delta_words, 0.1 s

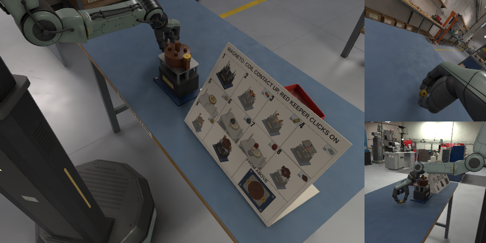R -77 697 985, 1 100 1, 43 -1 90, 17, tips 20 37 148, 30 73 150, 8 74 150, -14 52 68. Base. Camera 738, -1 77 64, 100 2 0

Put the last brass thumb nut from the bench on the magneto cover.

R up 3 tipaway 0 close 15t500511497i499495499m500495498r500500500 B500500500
